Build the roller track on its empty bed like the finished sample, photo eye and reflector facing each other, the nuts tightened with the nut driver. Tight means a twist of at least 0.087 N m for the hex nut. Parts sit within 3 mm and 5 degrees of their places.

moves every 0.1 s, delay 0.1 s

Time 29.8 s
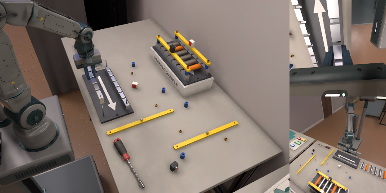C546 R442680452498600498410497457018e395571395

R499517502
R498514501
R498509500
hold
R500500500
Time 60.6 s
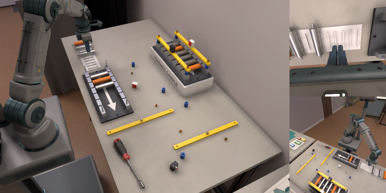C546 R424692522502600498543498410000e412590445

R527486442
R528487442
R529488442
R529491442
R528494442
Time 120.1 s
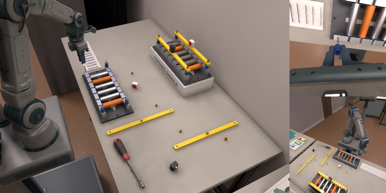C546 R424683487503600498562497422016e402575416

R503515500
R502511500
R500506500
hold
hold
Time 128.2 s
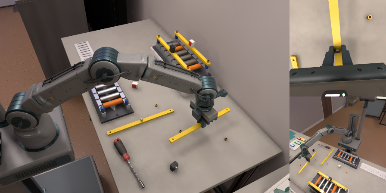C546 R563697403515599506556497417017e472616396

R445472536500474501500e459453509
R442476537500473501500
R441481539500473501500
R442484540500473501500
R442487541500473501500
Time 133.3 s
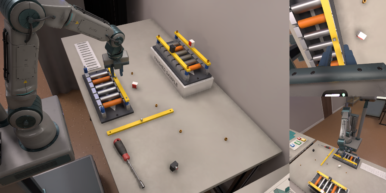C546 R471682460501599514598496522040e417575404

R534501447496547501500
R534508446495548501500
R533514445495548502500
R533520445496547503500
R533525447497543503500
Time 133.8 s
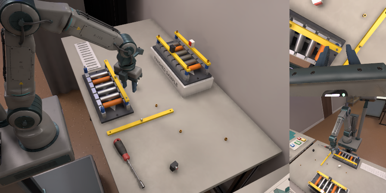C546 R488682433506600503582497443040e419575400

R530528452498536502500
R520528467499522501500
R509524483499509501500
R502515495
R501506499
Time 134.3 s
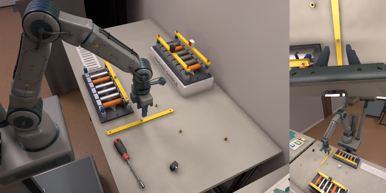C546 R501695413502600498543498410040e433580400

R500500500500500499500
hold
hold
R499509501
R498518501
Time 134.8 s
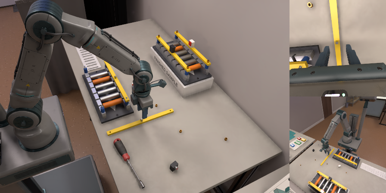C546 R501696413502600498543497410040e434581401

R497529502
R497532502
R498528502
R499519501
R500509500
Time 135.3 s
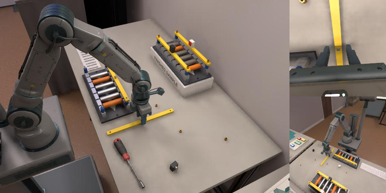C546 R500709414502600498543497410040e441585402

hold
hold
R499500500500500500460
hold
R500500500
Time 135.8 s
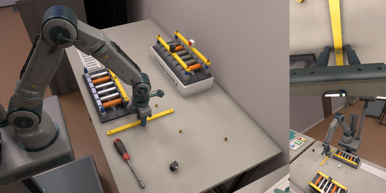C546 R500711414502600498543497410032e442586403

hold
hold
hold
R499489500
R497477502500498500500
R489462507500491500500
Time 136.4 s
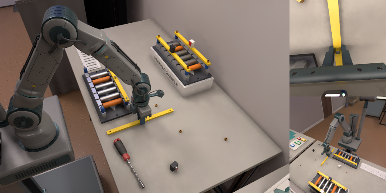C546 R500710414502600498543497410017e441585403

R480455514500483500500
R469455521500475500500
R462462525500469500500
R459471527500466500500
R459478527500465501500
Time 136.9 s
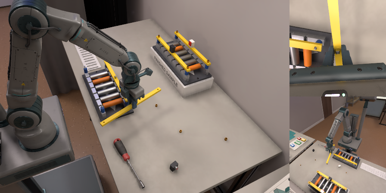C546 R488690422503600499570497429017e422576400

R459483528500466501500
R459486528500466500500
R457490529500466500500
R456493530500465500500
R456496531500466501500
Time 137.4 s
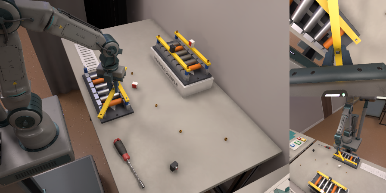C546 R466682436504600501598496482017e404572397

R456498532500466501500
R456503532500469500500
R459507530500473500500
R471514520500484501500
R486517510501494501500
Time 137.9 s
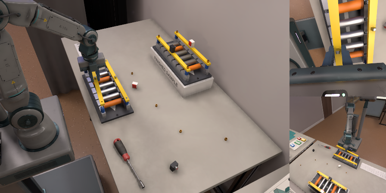C546 R443682451503600502592496538017e396571397

R497512503
R499504500
R500500500500500500500
hold
R501500500
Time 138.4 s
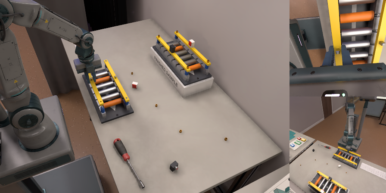C546 R440687454502600503590497543017e399571399

R500503498
R500507497
R501508498499500500500
R501507499
R500504500
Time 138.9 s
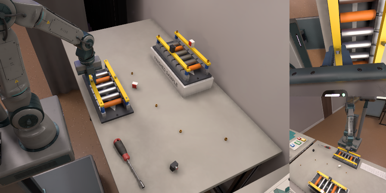C546 R440689453502600502590497543017e400571400

hold
hold
R500504500
R500508500
R500509500
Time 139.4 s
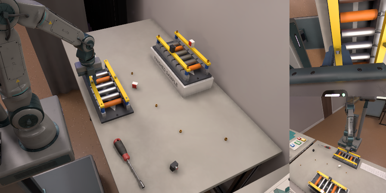C546 R440691453502600502590497543017e402572401

R500507500
hold
hold
hold
R500501499500500500514
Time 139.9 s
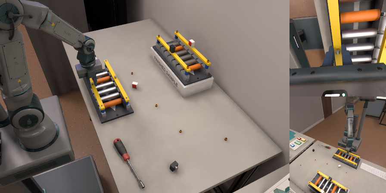C546 R440694453502600502590497543017e404572402

R500500499500500500511
hold
R500500500
hold
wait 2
R500488500
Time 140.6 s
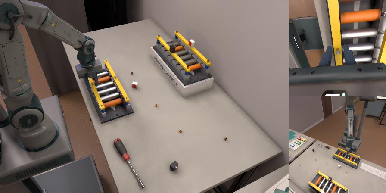C546 R440694453502600502590497543028e404572402

R504476499500499500500
R519469495500497499500
R537473491500494500505
R554483488500492500500
R563494486500490500497
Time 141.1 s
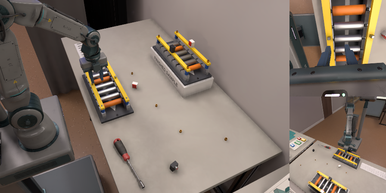C546 R450682451502600502587497548033e400571399

R567502485500489500500
R569505485500489500500
R568509485500490500500
R566512486500490499500
R566514487500490499500
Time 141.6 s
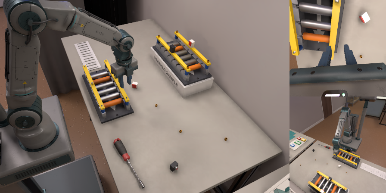C546 R484684443501600503577498564030e420576403

R565516487500491499500
R563520487500492499500
R556524489500493499500
R538525493
R519523497
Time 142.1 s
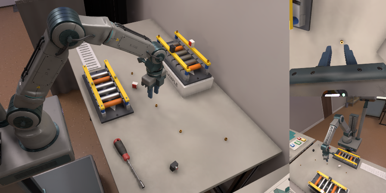C546 R515694437501600502567498574030e445588405

R505514501
hold
R500501501
hold
R499501500500499500500
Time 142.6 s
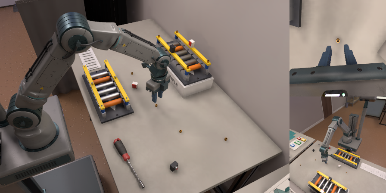C546 R517699437502600503567497574030e450592405

R499507501500498500500
R499515502500497500500
R499524503501495501500
R498528503501494501500
R498524501
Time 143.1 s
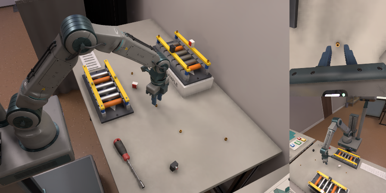C546 R517706438501600503563497578030e453594406

R499517500
R500508500500500499500
hold
hold
hold
